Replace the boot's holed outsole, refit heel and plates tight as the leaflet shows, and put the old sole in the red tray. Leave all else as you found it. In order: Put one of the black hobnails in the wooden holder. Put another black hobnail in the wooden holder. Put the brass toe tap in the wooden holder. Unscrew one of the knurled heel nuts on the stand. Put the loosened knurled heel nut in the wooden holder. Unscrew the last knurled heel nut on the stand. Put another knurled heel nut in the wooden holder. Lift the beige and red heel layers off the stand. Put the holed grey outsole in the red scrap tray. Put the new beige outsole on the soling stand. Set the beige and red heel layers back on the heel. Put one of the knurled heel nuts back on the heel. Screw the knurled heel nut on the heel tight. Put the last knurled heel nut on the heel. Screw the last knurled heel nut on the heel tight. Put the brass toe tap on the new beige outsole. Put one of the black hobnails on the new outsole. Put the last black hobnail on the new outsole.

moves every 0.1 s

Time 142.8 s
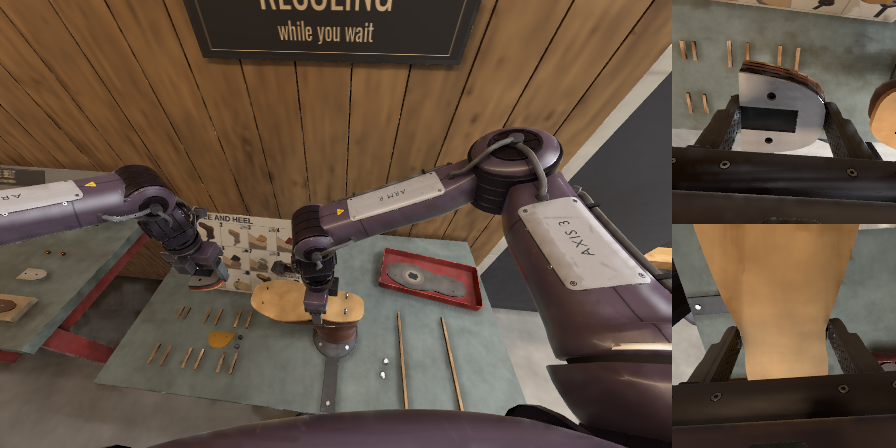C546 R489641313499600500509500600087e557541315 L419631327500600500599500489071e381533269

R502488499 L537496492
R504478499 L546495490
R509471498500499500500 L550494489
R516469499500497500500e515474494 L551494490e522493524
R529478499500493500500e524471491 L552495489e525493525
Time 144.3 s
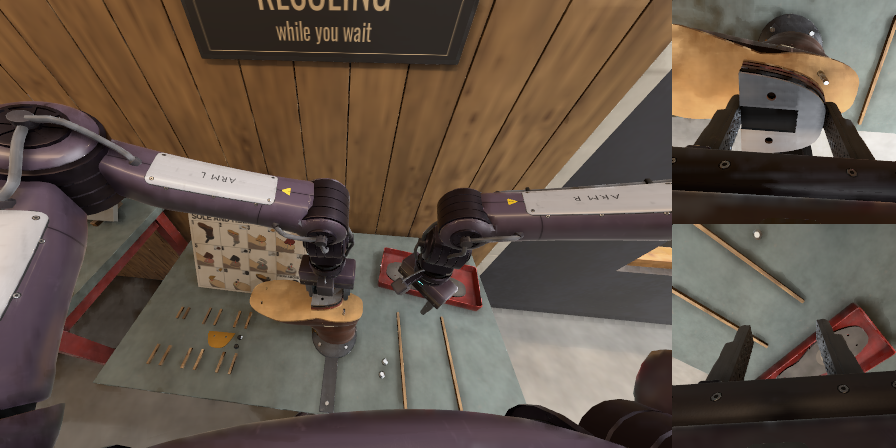C546 R550634313499600500438500579055e609532289 L497627313499600500599501489071e427530303

R541517498500473499500e529527470 L533506495e532506507
R532513498501479499500 L526506495
R521508497501486499500 L517504496
R508503499500493499500 L507501498
L500500499
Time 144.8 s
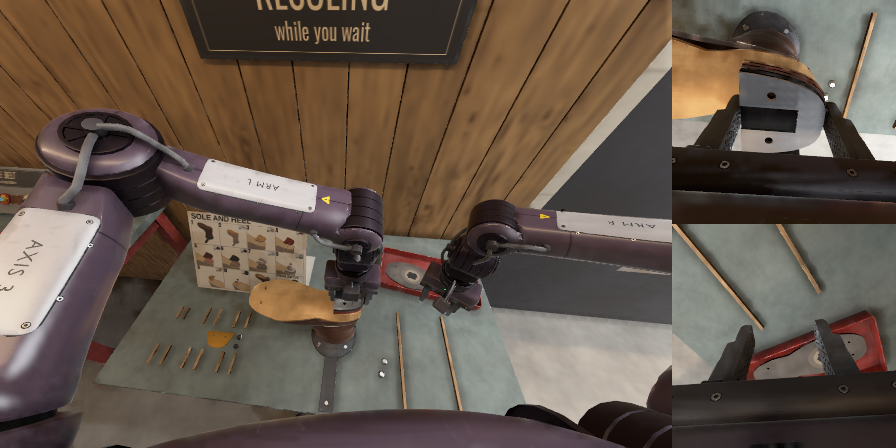C546 R562640313500600500419500558051e619541277 L507630311500600500599500489071e439532305

R498499499
L499499499
hold
hold
hold
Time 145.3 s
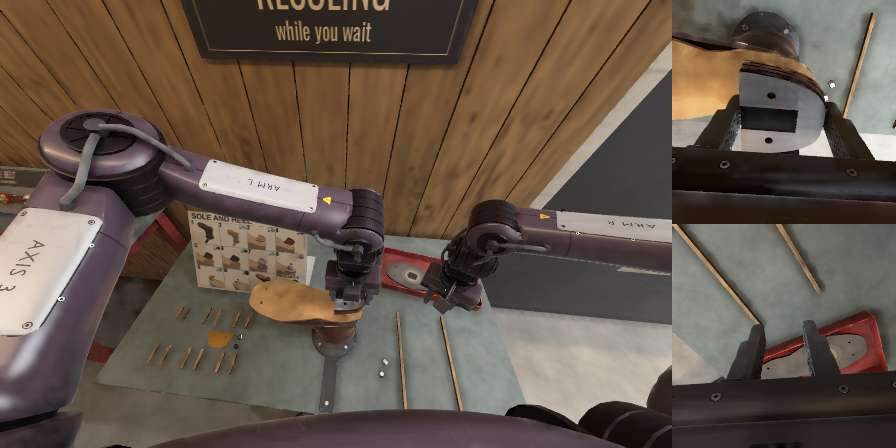C546 R562640312500600500419500558034e619541277 L508630311500600500599500489071e439532305

hold
hold
hold
hold
R498499499 L498499498
R497499499
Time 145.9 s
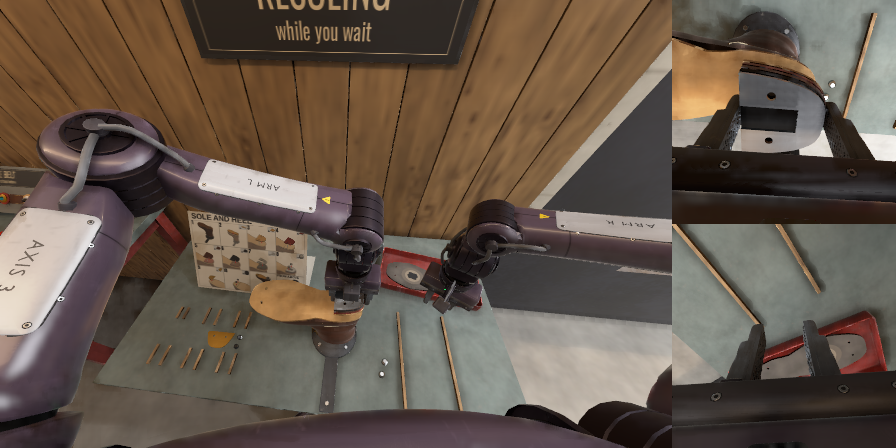C546 R562640312500600500419500558034e619541278 L507630311500600500599500489071e439532305

L498499499
hold
hold
hold
L499501498
L499503498
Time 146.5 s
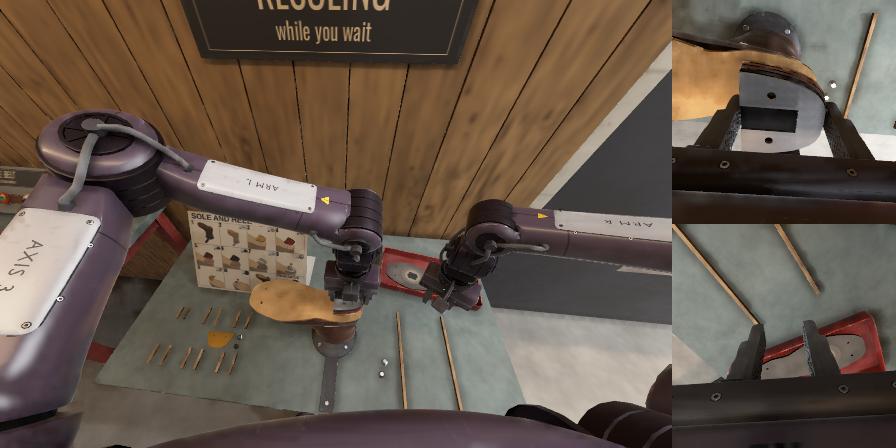C546 R562640312500600500419500558034e619540278 L507630311500600500599500489071e439532305

L499504499
L499504499
L499504499
L499504499
L499505499
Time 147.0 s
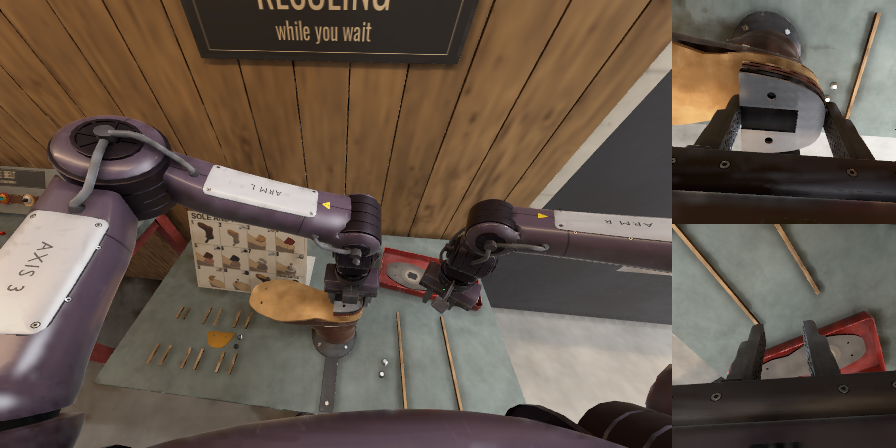C546 R562640312500600500419500558034e619540278 L507633311500600500599500489071e440534305

L499505499
L499504498
L499504498
L499504499
L499504499
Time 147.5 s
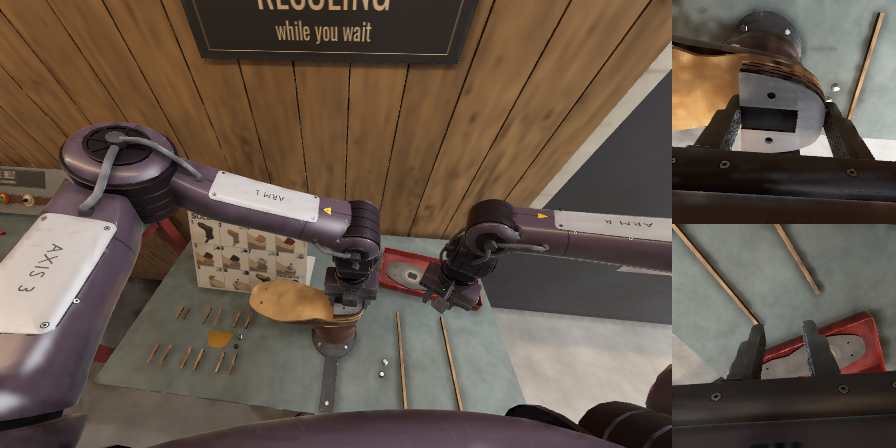C546 R562640312500600500419500558034e619540278 L507636311500600500599500489071e440536306

L499505499
L499505499
L499504499
L499504498
hold
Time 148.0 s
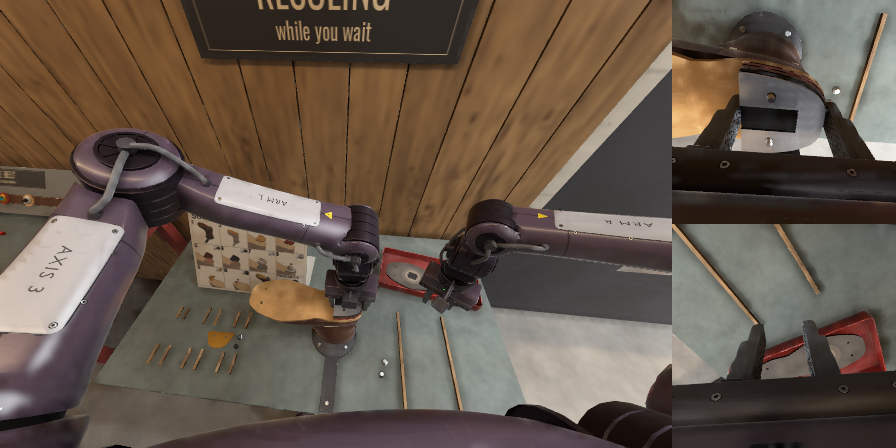C546 R562640312500600500419500558034e619540278 L507639311500600500599500489071e441538306

L499499499
hold
L499499499
hold
hold
hold
L499499498500500500519
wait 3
